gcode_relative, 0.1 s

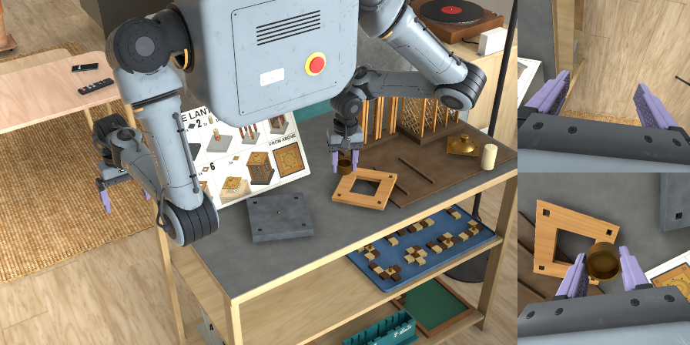R 181 -333 933, 0 0 -100, 42 91 0, 45. L 275 280 1009, 0 0 -100, 0 100 0, 94. Base. Camera -990 533 1966, 72 -36 -59, -48 -87 -5

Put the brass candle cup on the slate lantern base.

T1 G91 G1 X-1.5 Y15.4 Z-0.1 A-0.1 B0.0 C3.6 S39.6
